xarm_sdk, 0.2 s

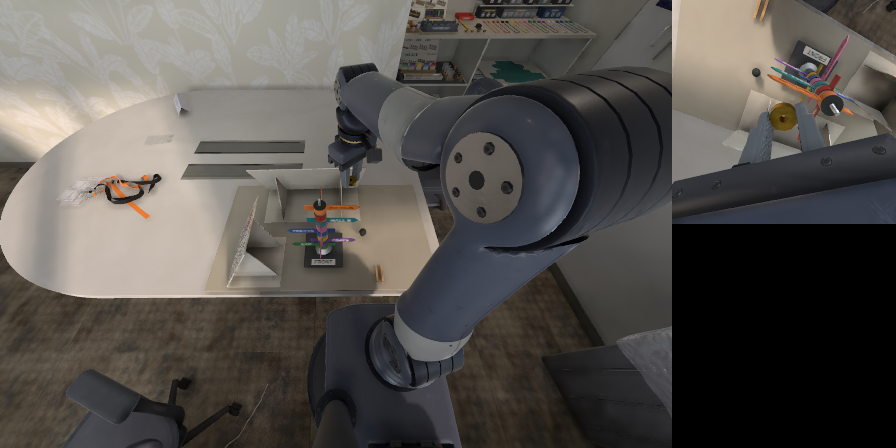R 434 115 398, 0 0 -100, -67 74 0, 28. Base. Head 0 56. Camera 11 154 818, 56 0 -83, 0 -100 0
arm.set_servo_cartesian([434.3, 114.9, 398.2, -180.0, 0.1, -137.9])
arm.set_gripper_position(214)
base.move(0.0, 0.0, 0.0)
head.move(-0.1, 56.1)

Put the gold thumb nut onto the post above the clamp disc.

arm.set_servo_cartesian([431.8, 129.7, 399.7, -180.0, 0.1, -129.4])
arm.set_gripper_position(2)
base.move(0.0, -0.1, 0.0)
